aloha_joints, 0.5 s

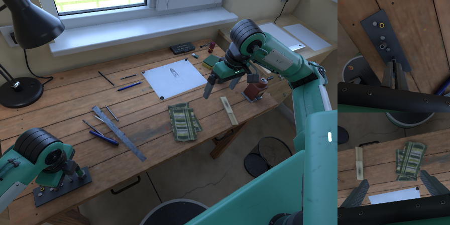R joints 85 52 -57 124 -76 115 -105, 441 -238 229, 0 0 -100, 0 100 0, 110. L joints 73 70 -74 129 85 -93 -67, 434 314 63, 0 -1 -100, 82 -58 1, 5. Torso joints 481. Base. Camera 158 205 699, 46 -39 -80, -48 -87 14
[1.276, 1.222, -1.294, 2.259, 1.490, -1.625, -1.165, 0.05, 1.478, 0.904, -1.003, 2.169, -1.327, 2.009, -1.839, 1.00, 0.481, 0.000, 0.000, 0.000]

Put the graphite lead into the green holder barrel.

[1.289, 1.220, -1.284, 2.265, 1.501, -1.644, -1.158, 0.05, 1.478, 0.904, -1.002, 2.169, -1.327, 2.009, -1.839, 1.00, 0.481, 0.000, 0.000, -0.001]
